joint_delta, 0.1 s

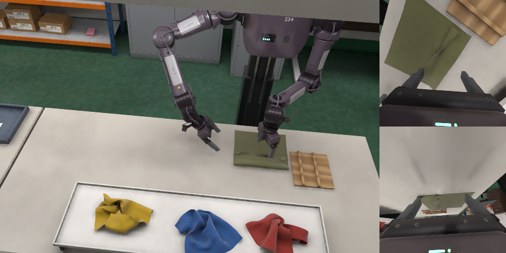R joints 46 66 -90 93 -35 21 20, 372 -215 861, 0 67 -75, -100 -1 0, 110. L joints 11 -2 -40 89 30 -100 -53, 437 2 906, 0 0 -100, 90 44 0, 93. Torso joints 865. Base. Camera 1524 -283 2130, -69 -4 -72, -9 100 3

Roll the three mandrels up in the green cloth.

L510491493476533508559495 B500500500
